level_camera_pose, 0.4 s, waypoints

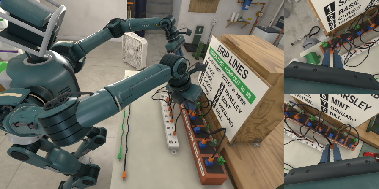R 201 390 416, 49 86 13, 61 -23 -76, 11. L 236 384 777, 48 87 -13, -61 22 -76, 11. Base. Camera 1435, 4 64 77, 100 -6 0
R550598354549586513561477424011 L559596444548587487439522424011 B500500500

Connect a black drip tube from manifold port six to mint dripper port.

R546608366565573520544484412000 L564597420564574479454514412000
